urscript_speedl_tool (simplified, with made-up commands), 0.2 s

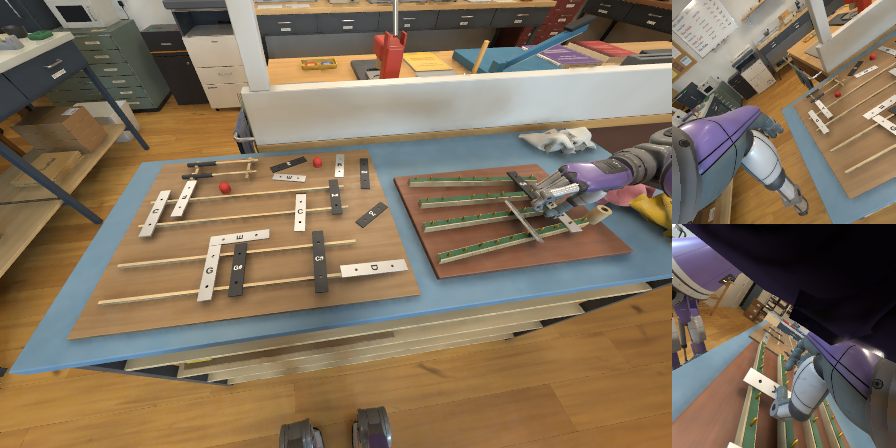R 405 343 296, -49 87 -6, -86 -49 -11, 16, tips 17 25 107, 18 69 108, 7 44 74, -10 40 66. L -475 148 115, 0 100 0, 14 0 -99, 96, tips 15 12 123, 21 -106 124, 4 -106 125, -13 -107 122. Base. Head -8 52. Camera 411, 0 79 62, 100 0 0

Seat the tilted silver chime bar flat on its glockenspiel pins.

right: speedl(in_tool([0.001, -0.007, 0.000, 0.00, 0.00, 0.00]), a=5)
right: rq_move(214)
right: set_thumb([0.000, 0.000, 0.000])
right: set_index([0.000, 0.000, 0.000])
right: set_middle([0.000, 0.000, 0.000])
right: set_ring([0.000, 0.000, 0.000])
left: speedl(in_tool([0.000, 0.000, 0.000, 0.00, 0.00, 0.00]), a=5)
left: rq_move(0)
left: set_thumb([0.000, 0.000, 0.000])
left: set_index([0.000, 0.000, 0.000])
left: set_middle([0.000, 0.000, 0.000])
left: set_ring([0.000, 0.000, 0.000])
set_base([0.000, 0.000, 0.00])
set_head([0.00, 0.00])
